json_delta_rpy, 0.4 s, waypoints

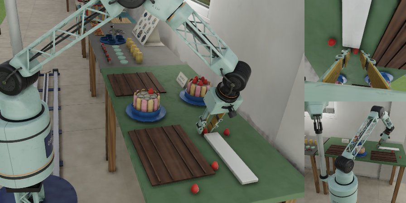R 861 -139 36, -10 39 -91, -97 -24 0, 41. Base. Camera 478 -1209 743, 11 87 -47, 99 -9 7

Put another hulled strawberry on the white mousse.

{"arm": {"position": {"x": 0.5, "y": -0.9, "z": -2.3}, "rotation": {"roll": -0.1, "pitch": 0.0, "yaw": 0.0}, "grip": 0.13}, "base": {"forward": 0.0, "left": -0.1, "turn_left": 0.0}}
